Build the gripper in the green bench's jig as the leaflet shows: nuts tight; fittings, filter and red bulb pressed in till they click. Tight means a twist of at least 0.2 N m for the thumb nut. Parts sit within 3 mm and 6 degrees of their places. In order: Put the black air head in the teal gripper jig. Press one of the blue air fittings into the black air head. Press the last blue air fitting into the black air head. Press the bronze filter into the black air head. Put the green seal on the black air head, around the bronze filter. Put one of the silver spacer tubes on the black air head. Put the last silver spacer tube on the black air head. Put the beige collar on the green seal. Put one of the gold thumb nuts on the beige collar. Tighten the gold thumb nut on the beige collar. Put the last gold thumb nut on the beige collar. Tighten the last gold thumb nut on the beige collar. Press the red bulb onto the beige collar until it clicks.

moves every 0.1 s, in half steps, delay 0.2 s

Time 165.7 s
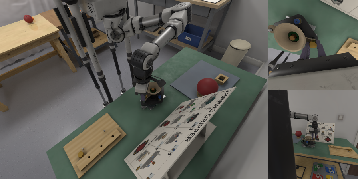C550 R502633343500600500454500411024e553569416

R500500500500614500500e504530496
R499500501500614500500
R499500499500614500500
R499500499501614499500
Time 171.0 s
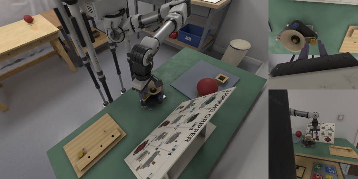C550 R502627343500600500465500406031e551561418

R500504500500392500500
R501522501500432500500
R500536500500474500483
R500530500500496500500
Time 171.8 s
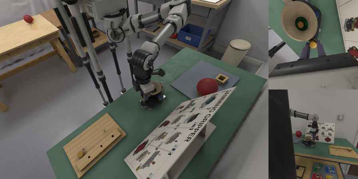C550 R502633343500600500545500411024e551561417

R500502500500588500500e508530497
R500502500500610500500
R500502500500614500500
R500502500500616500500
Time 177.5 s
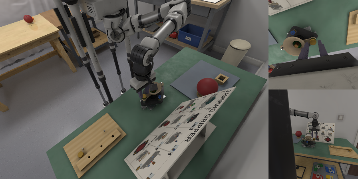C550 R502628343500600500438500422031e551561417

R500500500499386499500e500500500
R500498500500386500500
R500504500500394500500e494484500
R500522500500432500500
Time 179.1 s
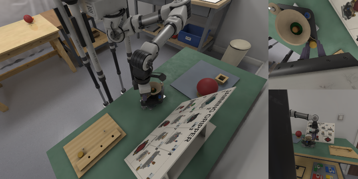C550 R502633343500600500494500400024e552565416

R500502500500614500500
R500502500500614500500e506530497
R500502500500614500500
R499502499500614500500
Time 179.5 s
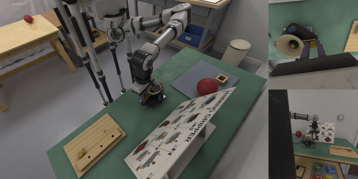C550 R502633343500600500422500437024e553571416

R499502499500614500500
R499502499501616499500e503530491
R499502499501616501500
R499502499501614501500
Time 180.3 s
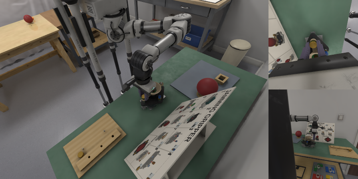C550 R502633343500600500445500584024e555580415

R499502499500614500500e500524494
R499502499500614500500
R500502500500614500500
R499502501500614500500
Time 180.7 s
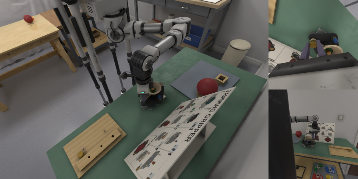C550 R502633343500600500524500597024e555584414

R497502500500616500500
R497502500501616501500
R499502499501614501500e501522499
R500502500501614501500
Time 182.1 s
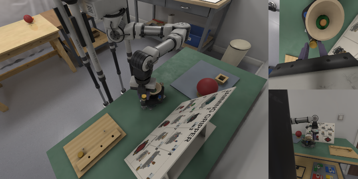C550 R502634343500600500597500477031e555587414

R500488500500412500500e499468504
R500500500500390500500e499476504
R500500500500386500500
R501500501500386500500
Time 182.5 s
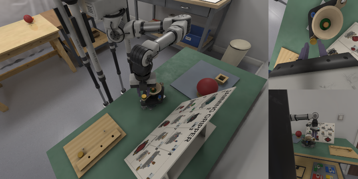C550 R502628343500600500598500519031e554579414

R500500500497386500500
R500500500499386499500
R500500500500386500500
R500500500499386501500
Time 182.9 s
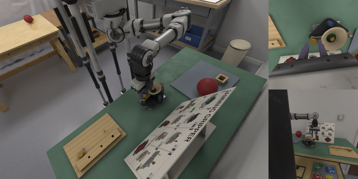C550 R502628343500600500552500585031e554573415

R500500500499386501500e499486507
R500504500500386500500
R500506500500386500500e496484502
R500500500499386499500
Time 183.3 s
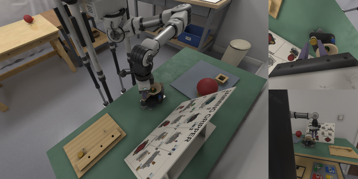C550 R502628343500600500472500596031e553569416

R500494500499386499500
R500496500500386500500
R500498500499386501500
R501500501497386500500e496482507
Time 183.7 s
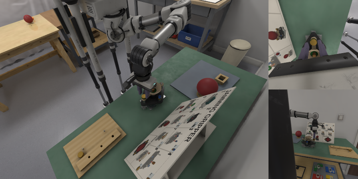C550 R502628343500600500410500544031e551562417

R501500501499386499500e503506500
R500500500500386500500e504512498
R499500499500386500500e500502497
R500500500500384500500e501508499
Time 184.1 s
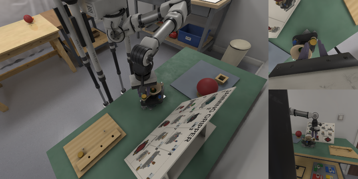C550 R502628343500600500407500463031e551561417

R500500500500386500500
R500500500500386500500e501502501
R500500500499386499500e503506500
R500500500499386499500
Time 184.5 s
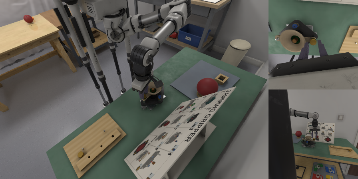C550 R502628343500600500465500406031e551561417

R500504500500394500500
R500520500500432500500
R500536500500474500483
R500530500
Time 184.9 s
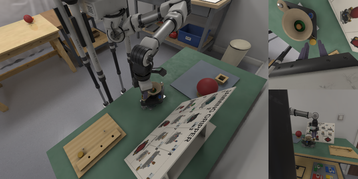C550 R502629343500600500540500409031e550559417

hold
hold
R500500500
hold
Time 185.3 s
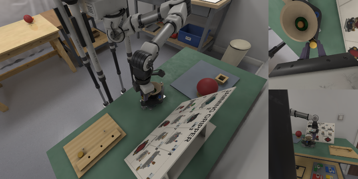C550 R502633343500600500545500411024e550560416

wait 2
R500502500500546500500
R500502500500594500500e511534500
R500502500500616500500
R500502500500618500500
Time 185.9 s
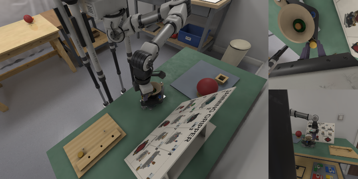C550 R502633343500600500514500401024e551563416

R500502500501620501500
R500502500501618501500
R500502500501618501500
R499502499500618500500e506534494
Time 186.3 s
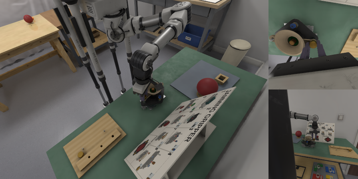C550 R502634343500600500434500425024e553569416

R499502499500618500500
R499502499501618501500
R500502500501618501500
R499500499501618501500
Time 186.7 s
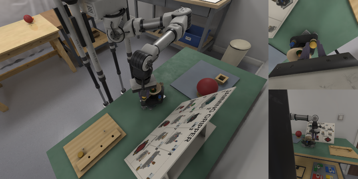C550 R502634343500600500400500501024e554575415

R499500499501618501500
R499500499500618500500e503526497
R499500499500618500500
R499500499501618501500
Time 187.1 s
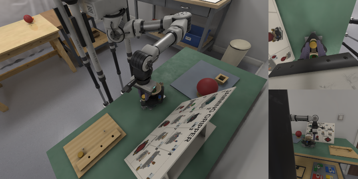C550 R502634343500600500435500576024e555579415

R499500499501618501500
R500500500499618501500
R499500501499618501500e501522501
R497500500500618500500
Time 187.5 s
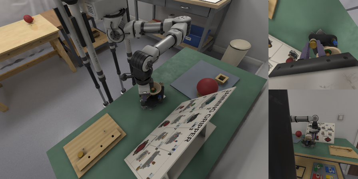C550 R502634343500600500515500599024e555583414

R499500499501618499500
R499500499500618500500
R499500499500618500500
R499500499500612500500e500516497
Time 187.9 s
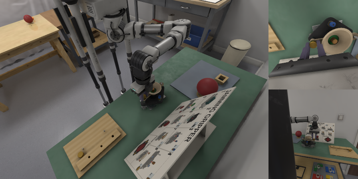C550 R502634343500600500584500554024e555586414

R500500497500574500500
hold
R500500500500506500500
hold
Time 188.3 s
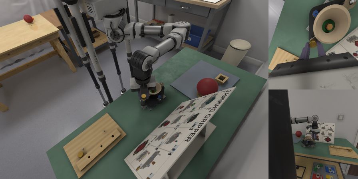C550 R502634343500600500600500504024e555588414

hold
R500500500500502500514
R500500500500502500504
hold
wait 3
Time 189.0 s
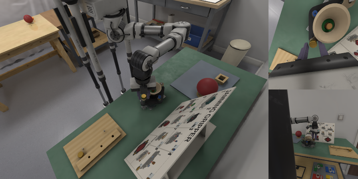C550 R502634343500600500600500503028e555588414

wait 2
R500484500
R499468499e497464497
R484456488500494500500e491440483
R465456473500490500510e482444458
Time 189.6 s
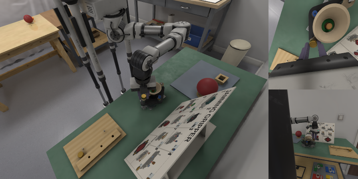C550 R502631343500600500600500503028e555585414

R442472453500486500500e471464429
R426492438500480500500
R418508433500478500500
R418516433500478500500
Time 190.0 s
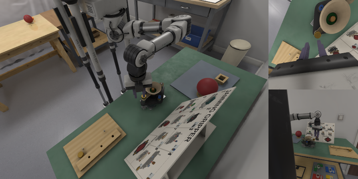C550 R493624336500600500599500511033e549577400

R418518433500478500500
R418520433497478500500
R418520433497478500500
R419520434500478500500
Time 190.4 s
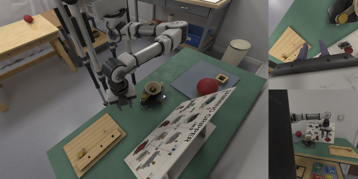C550 R475627321500600501596500527038e538576381

R418520433500478500500
R418520433497478500500
R419520434497478500500
R419518434497480500500
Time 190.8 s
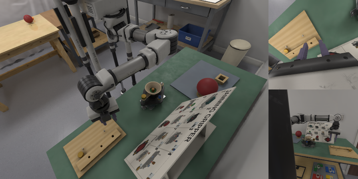C550 R458632307500600501590499543038e522577365

R419520434499478501500
R419522434499478501500
R423526435497480500500
R429530441499482499500
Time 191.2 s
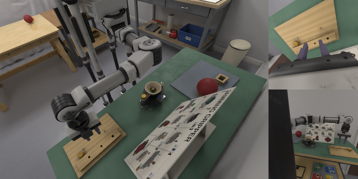C550 R441636293500600501582500557038e503579354

R449528457499486499500
R471524475497492500500
R490516490
R498506496
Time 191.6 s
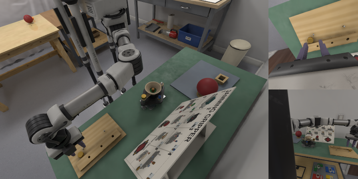C550 R428641282501600501575499566038e487583348

R501500499500500500500
hold
R500500500
hold
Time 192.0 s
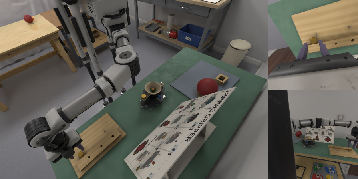C550 R427643281500600500575500567038e487583348

hold
R503522497
R504542496
R504548496
R503538500
R500520500
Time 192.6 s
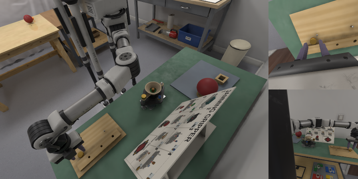C550 R428648281500600500575500567038e487587348

R500506500
hold
R500500500500500500476
hold
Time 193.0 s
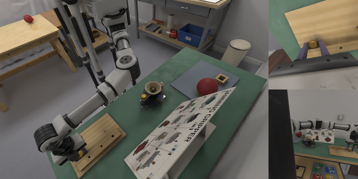C550 R428652281500600500575500567038e487588348

hold
hold
hold
hold
hold
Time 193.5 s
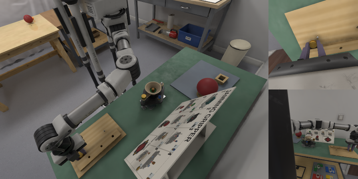C550 R428652281500600500575500567024e487588348

hold
R503482503
R510462510500496500500
R535448527500484500500
R559446548499472501500
R577454565501464501500
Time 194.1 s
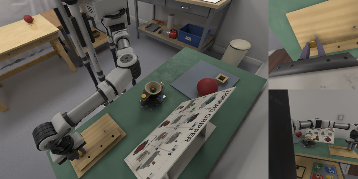C550 R429647282500600500573500568024e491584349

R582462570501460501500
R584470572501458501500
R585476573501458501500
R587478571503460500500
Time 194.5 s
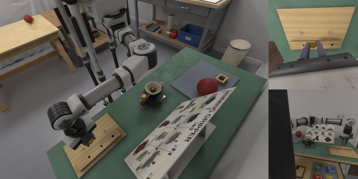C550 R445638295500600499553501585024e513578359

R587478571503460500500
R585478573501458501500
R585478573500458500500e576486583
R587478574501458499500
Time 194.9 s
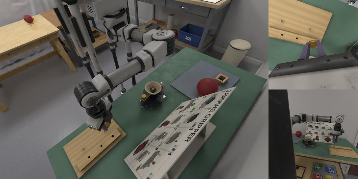C550 R463633311500600499526501597024e531573374

R587478574503458500500
R587478571501460501500
R587478571501460501500
R587480571500458500500
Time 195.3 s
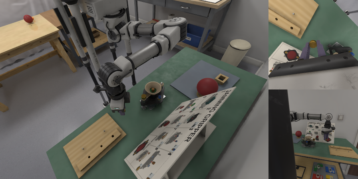C550 R481628326500600500495500600024e545570393

R585478573500458500500
R585478573501460499500
R585480573503460500500
R585484573501458501500
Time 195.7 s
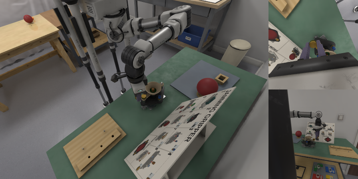C550 R499624341500600499466501594024e553567417

R587486571500458500500
R584494572501460499500
R578504566501464499500
R555516547500474500500
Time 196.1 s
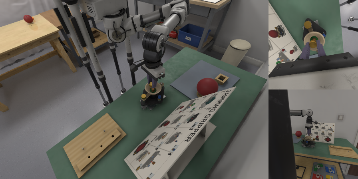C550 R517621357500600499440500580024e554566441

R532522525500486500500
R512516508
hold
R500502500
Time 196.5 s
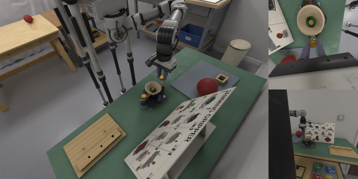C550 R527624365500600500428500569024e554568451

hold
R500500500
hold
R500498500500498500500
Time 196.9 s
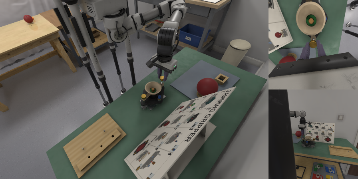C550 R527625365500600500428500569024e554568451

hold
R500500500
hold
R500504500
R501518501e504516501
R502532504
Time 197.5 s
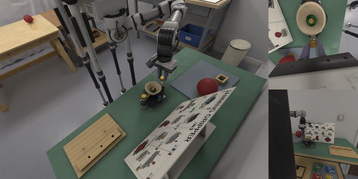C550 R527624365500600500427500568024e554568451

R500534503
R499526501
R499518501
R500514500500508500500
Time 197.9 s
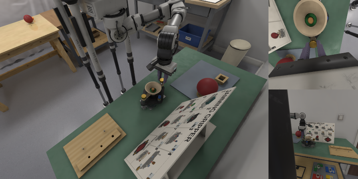C550 R527630366500600500427500568024e555572451

R500508500501544501500
R500502500501584501500
R500502500500604500500
R500502500500608500500
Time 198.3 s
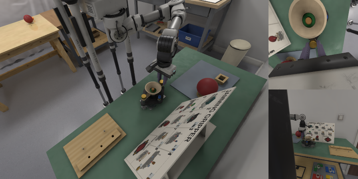C550 R527633366500600500443500582024e555575451

R500502500501608501500
R500502500501610501500
R500502500501610501500
R500502500501608501500
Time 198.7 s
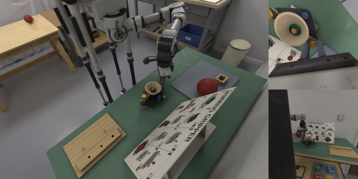C550 R528633366500600500517500599024e556579451

R500502500501608501500e503528491
R500502500501610499500
R501502501500610500500
R501502501500602500500
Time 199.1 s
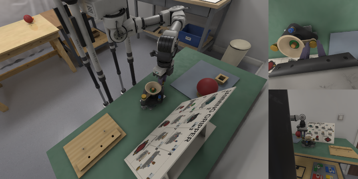C550 R527633366499600500582501558024e557584450

R501502501501564499500
R501502501501524499500
hold
hold
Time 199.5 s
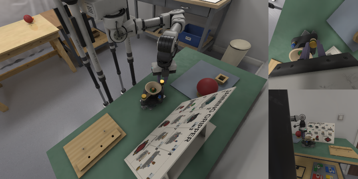C550 R527633366500600500600501503024e557587450

R501502501501500499514
R501502501501500499504
hold
hold
hold
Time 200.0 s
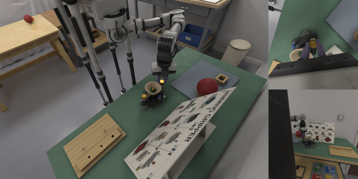C550 R527633366500600500600500503035e557587450

hold
hold
R500478500
R500458500500492500503
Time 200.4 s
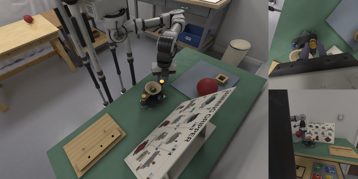C550 R527633366500600500600500503028e557586450

R500466500500450500500
R500488500500406500500
R500498500500384500500
R500500500500378500500
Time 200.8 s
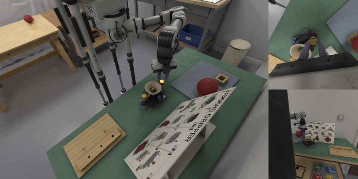C550 R527627366500600500593500537031e556581450

R500500500500378500500
R500500500500378500500
R500500500499378499500
R500500500499378499500
